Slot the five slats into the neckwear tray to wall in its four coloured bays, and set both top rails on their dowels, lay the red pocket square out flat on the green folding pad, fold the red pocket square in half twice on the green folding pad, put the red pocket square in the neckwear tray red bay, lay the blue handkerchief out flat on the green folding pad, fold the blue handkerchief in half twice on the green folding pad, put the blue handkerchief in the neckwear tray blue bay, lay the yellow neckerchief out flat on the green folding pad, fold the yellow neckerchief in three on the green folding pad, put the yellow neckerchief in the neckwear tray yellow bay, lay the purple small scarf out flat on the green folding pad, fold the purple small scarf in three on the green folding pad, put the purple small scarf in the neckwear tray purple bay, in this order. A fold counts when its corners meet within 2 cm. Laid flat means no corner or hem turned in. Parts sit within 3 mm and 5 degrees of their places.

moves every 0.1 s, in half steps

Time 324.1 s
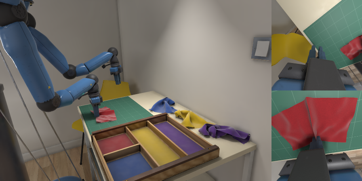C518 R429624512500600500540500408003e398568439 L460593580508600504464507407012e388557542

hold
hold
hold
R500496500
R500494497499498501500
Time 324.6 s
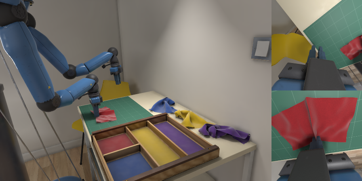C518 R429624512500600499540499408003e398568439 L461593580508600504464507407012e388557542

hold
R499498499
hold
hold
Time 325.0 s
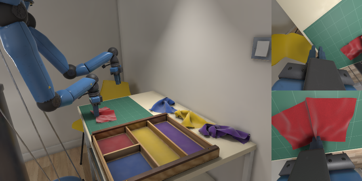C518 R429624512500600499540499409003e398568439 L461593580508600504464507407012e388557542

R500500500500500500527
hold
hold
hold
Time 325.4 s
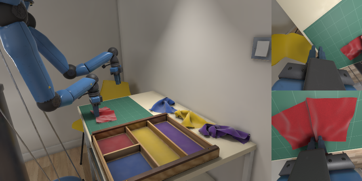C518 R429624512500600499540499409021e398568439 L461593580508600504464507407012e388557542

hold
hold
hold
hold
R506498503
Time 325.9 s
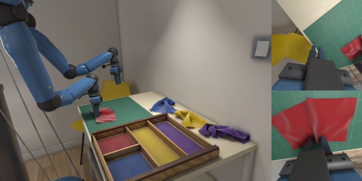C518 R429624512500600499540499409030e398568439 L461593580508600504464507407012e388557542

R513496506501500499500
R520494510
R525494514
R531496517
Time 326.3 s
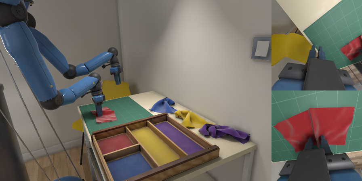C518 R433623514500600500540500409030e400567442 L461593580508600504464507407012e388557542

R532500515501502499500
R523502510
R513500506500500500500
R506500503
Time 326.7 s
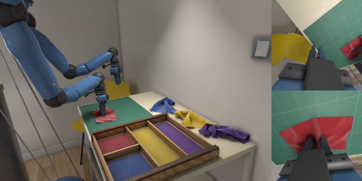C518 R439623517500600500540500408030e402566445 L461593580508600504464507407012e388557542

hold
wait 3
R501502499500500500492
R501504499
R501502499
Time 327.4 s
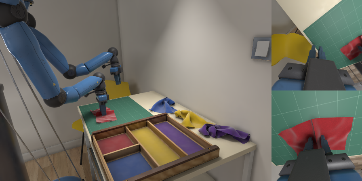C518 R439623517500600500540500408030e403566446 L461593580508600504464507407012e388557542

hold
hold
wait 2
R500502500
R500504500
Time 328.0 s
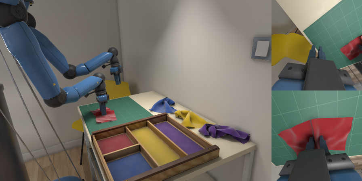C518 R439624517500600500540500408022e403566445 L461593580508600504464507407012e388557542

R500506500
R500506500
R500506500
R500506500
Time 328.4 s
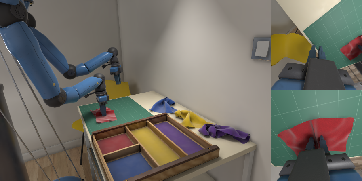C518 R439624517500600500540500408022e403566446 L461593580508600504464507407012e388557542

R500508500
hold
hold
R500506500500500500495
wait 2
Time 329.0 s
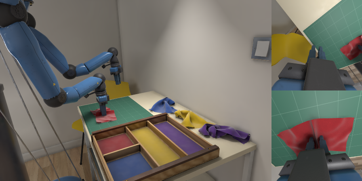C518 R439624517500600500540500408022e403566446 L460593580508600504464507407012e388557542

hold
hold
hold
R499506499500500500494
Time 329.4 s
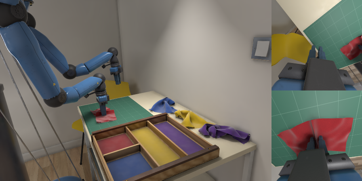C518 R439624517500600500540500408012e403566446 L460593580508600504464507407012e388557542

hold
hold
hold
R500506497500500500496
hold
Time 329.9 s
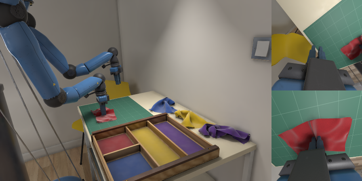C518 R439624517501600501540500408007e403566446 L460593580508600504464507407012e388557542

hold
hold
R500506497499500501495
hold
hold
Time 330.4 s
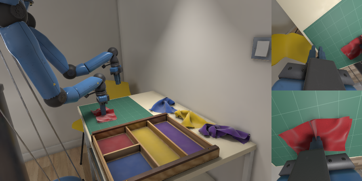C518 R439624517500600500540500408002e403566446 L460593580508600504464507407012e388557542

R500508497
hold
R500506497
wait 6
R500496497
R500492497
R500482500
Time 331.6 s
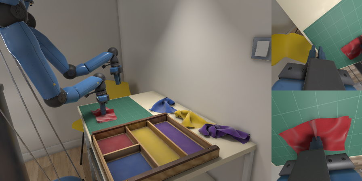C518 R439624517500600500540500408002e403566446 L461593580508600504464507407012e388557542

R499474499
R499468499
R499466499
R499464501
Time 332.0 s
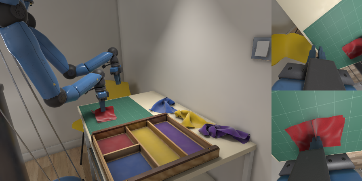C518 R439617516500600500540500408002e403566446 L461593580508600504464507407012e388557542

R499464504
R499466504
R497466506
R497466506
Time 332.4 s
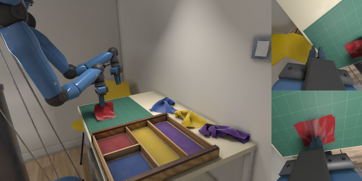C518 R439609517500600500540500408002e403565447 L461593580508600504464507407012e388557542

R497466506
R497466506
R497468506
R497472506
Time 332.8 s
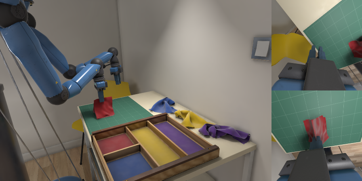C518 R438602519500600500540500408002e404565450 L461593580508600504464507407012e388557542

R497474503
R497480503
R499486504
hold
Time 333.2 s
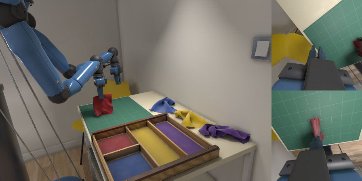C518 R438597520500600500540500408002e405564451 L461593580508600504464507407012e388557542

hold
hold
hold
hold
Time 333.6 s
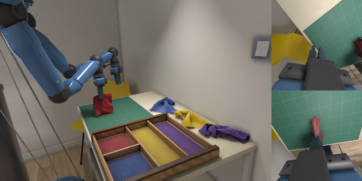C518 R438597520500600500540500408002e405564452 L461593580508600504464507407012e388557542

hold
hold
hold
hold
R497496506
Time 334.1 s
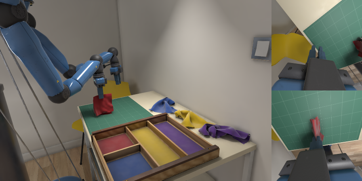C518 R438597520500600500540500408002e405564452 L461593580508600504464507407012e388557542

R496494510
R499498507
R503502500504500501500
R506506487509500502500
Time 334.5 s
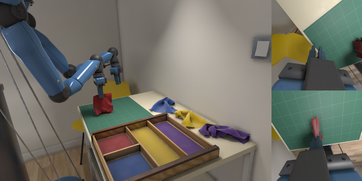C518 R438597521500600501540501408002e405564452 L461593580508600504464506407012e388557542

R510510477510500504500
R511512473510500504500
R511514470510500504500
R513516471510500504500
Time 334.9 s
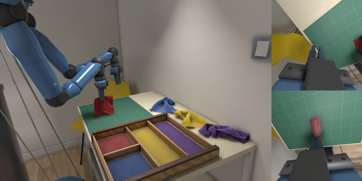C518 R440600515497600509540510409002e404566445 L461593580508600504464507407012e388557542

R513516471510500504500
R513516471509500505500
R513516471510500504500
R511518473510500504500
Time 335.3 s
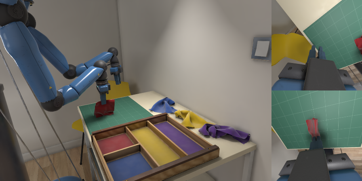C518 R443603509493598517539518410002e402568437 L461593580508600504464506407012e388557542

R510520474510500504500
R510522477510500504500
R509524476509500505500
R509524476509500505500
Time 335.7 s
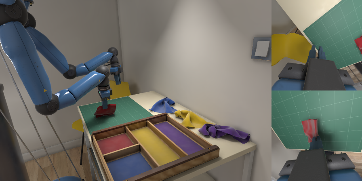C518 R445608504490597523539525411002e399569432 L461593580508600504464507407012e388557542

R510524477510500504500
R510524477509500502500
R510524477509500502500
R510524477509500502500
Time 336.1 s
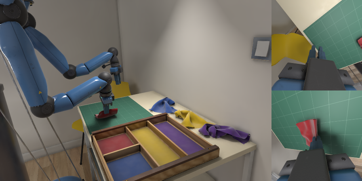C518 R448614498487594531538533414002e397570427 L461593580508600504464507407012e388557542

R509526476507500504500
R509526478506500503500
R509526478506500503500
R508522480506500503500
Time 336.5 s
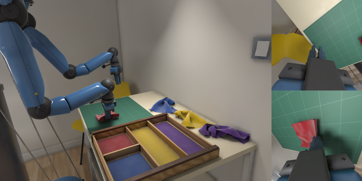C518 R450619494485593535537538415002e395570425 L461593580508600504464507407012e388557542

R508516483504500501500
R506512487504500501500
R505508491
R503504494
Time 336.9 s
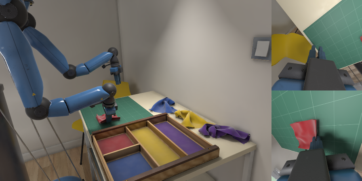C518 R451623490484591538537542417002e394570424 L461593580508600504464507407012e388557542

hold
R500500500
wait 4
R500500500500500500514
R500500500500500500512
hold
hold
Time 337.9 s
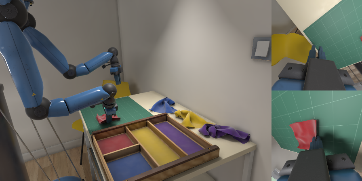C518 R451623490484591538537542417005e394570424 L461593580508600504464507407012e388557542

hold
hold
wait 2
R500494497
R503488494
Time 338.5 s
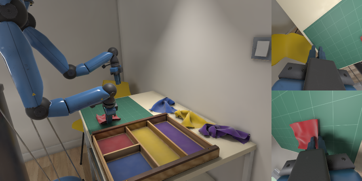C518 R452622490484591538537542417014e394570424 L461593580508600504464507407012e388557542

R502480491
R504474490
R505470488
R505472488
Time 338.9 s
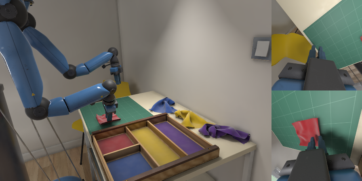C518 R452618488484591538537542417014e394570424 L461593580508600504464507407012e388557542

R504480490
R503486494
hold
hold
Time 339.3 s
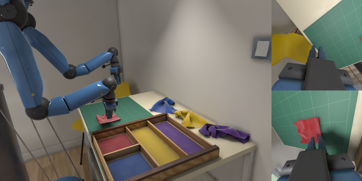C518 R453614486484591538537542417014e394570424 L461593580508600504464507407012e388557542

hold
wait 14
L494502483500504500500
L486506465499510501488
L478510447499514504500
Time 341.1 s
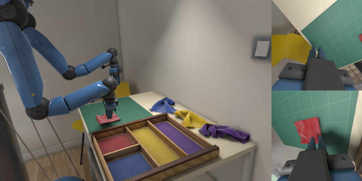C518 R453614486484591538537542417014e394570424 L459594577507600503461506408012e386558540

R499498499 L473510435499518504500
L469512424499522504500
L466514418499524504500
L466514415499524504500
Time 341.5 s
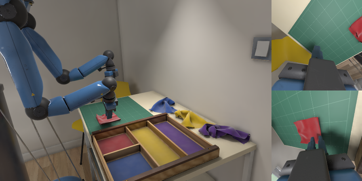C518 R453614486484591538537542417014e394570424 L453596560505600502446504416000e379563532

L468514417497524506500
L468516417497524506500
L466518418499526504500
L468522419497526503500
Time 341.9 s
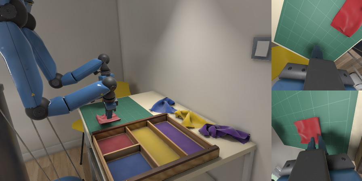C518 R453614486484591538537542417014e394570424 L445600542502600501431502428000e370567525

L472526421497524503500
L475532420499526501500
L476536422499528501500
L478536423499526501500
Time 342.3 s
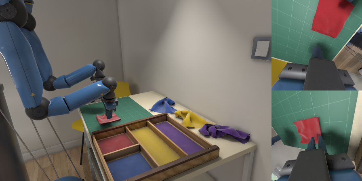C518 R453614486484591538537542417014e394570424 L439607524500600500418500443000e362569520

L477536425499526499500
L478536434499522499500
L483532447499518499500
L488528465500512500500
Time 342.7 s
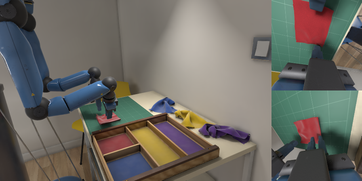C518 R453614486484591538537542417014e394570424 L435615510501600500409500458000e356570519

L492526482
L493522493
L493520496
L494518497
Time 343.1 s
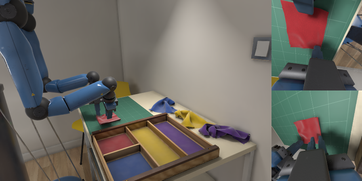C518 R453614486484591538537542417014e394570424 L433620507500600500409500459000e354570519

L497514497
L497510497
L497508497
hold
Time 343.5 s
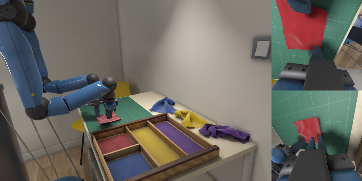C518 R453614486484591538537542417014e394570424 L432622507500600500409500459000e354570519

hold
hold
L499504501
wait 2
L500504500
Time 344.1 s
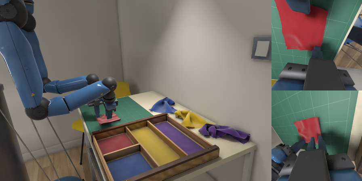C518 R453614486484591538537542417014e394570424 L432623507500600500409500459000e353570519

hold
L500502500
L500504500
L500504500
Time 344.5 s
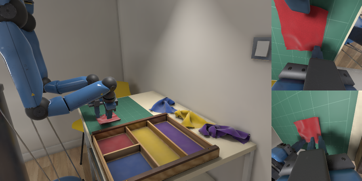C518 R453614486484591538537542417014e394570424 L432624507500600500409500459000e353570519

L500504500
L500506500
hold
hold
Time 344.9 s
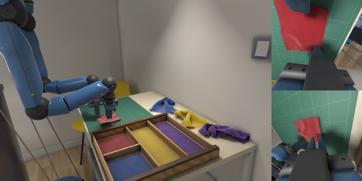C518 R453614486484591538537542417014e394570424 L432624507501600500409501459000e353570519

hold
L501488501
L501474501499502501500
L504468501
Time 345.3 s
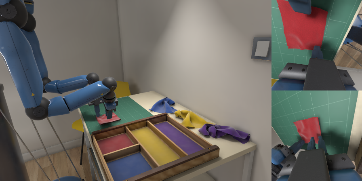C518 R453614486484591538537542417014e394570424 L433621507500600500408500460000e354570519

L501470501
L501480501
hold
hold
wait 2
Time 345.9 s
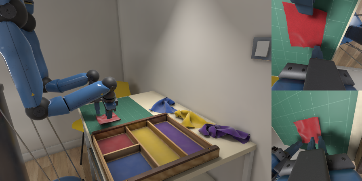C518 R453614486484591538537542417014e394570424 L433617507500600500408500460000e355570518

hold
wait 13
R500502500504500501508 L507498498494500497500
R501504499507500504500 L515496495488500495500
R501508499510500507500 L522496493484500491500
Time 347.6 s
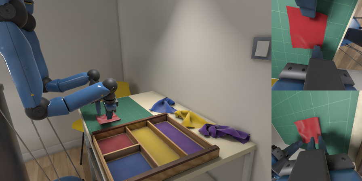C518 R453615486482589542536545418022e394570423 L435617506503600494408500460000e355570519

R503510500513500506500 L529498492480500490500
R503512500514500505500 L532502491478500491500
R501514499516500506500 L534504490478500491500
R500514500515500508500 L532508489480500490500
